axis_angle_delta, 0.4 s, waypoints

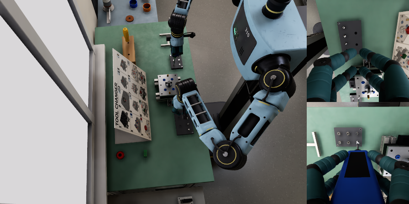R 323 -211 1015, -1 -1 -100, -2 100 -1, 31, tips 20 -23 129, 19 24 130, -19 26 130, -19 -25 130. L 341 146 1034, 0 1 -100, 100 -7 0, 3, tips 19 10 131, 19 -10 131, -19 -9 131, -19 10 131. Base. Camera 482 577 2106, -1 -41 -91, -100 8 -2

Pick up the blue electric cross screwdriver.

right position: 0.0 0.2 -0.4; rotation: 0.21 -0.78 -0.58 0.9; gripper: 1.6; thumb: -0.1 2.4 -1.0; index: 0.0 -3.8 -2.2; middle: 0.0 -3.8 -1.9; ring: 0.0 3.7 -1.9
left position: 0.0 0.1 0.0; rotation: 0.00 0.07 1.00 0.2; gripper: 0.3; thumb: 0.0 0.0 0.0; index: 0.0 0.0 0.0; middle: 0.0 0.0 0.0; ring: 0.0 0.0 0.0
base: 0.0 0.0 0.0
